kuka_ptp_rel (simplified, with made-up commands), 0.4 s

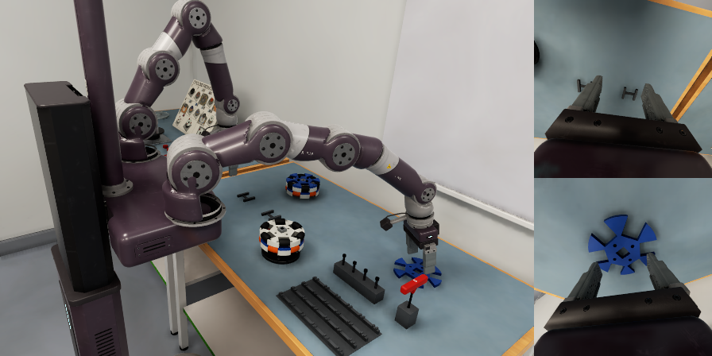R joints 21 71 17 36 -2 42 8, 629 -407 51, 21 -10 -97, 45 89 1, 80. L joints 0 30 -4 136 0 18 0, 356 186 163, 0 0 -100, 1 100 0, 70. Torso joints 767. Base. Camera -246 -859 669, 54 73 -41, 81 -58 4

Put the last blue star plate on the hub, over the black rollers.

R: PTP_REL {A1 -0.01, A2 0.98, A3 -0.30, A4 -0.55, A5 -0.01, A6 -0.13, A7 0.02}
